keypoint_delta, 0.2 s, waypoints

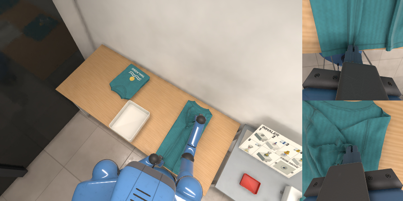R 434 1536 526, 21 91 36, 95 -11 -28, 3. L 73 1551 152, 26 97 0, 72 -19 -66, 2. Base. Camera 2388, 0 91 42, 100 0 0

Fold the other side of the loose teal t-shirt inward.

R507504495503500499495501501 L501504499497501503504499497 B500500500
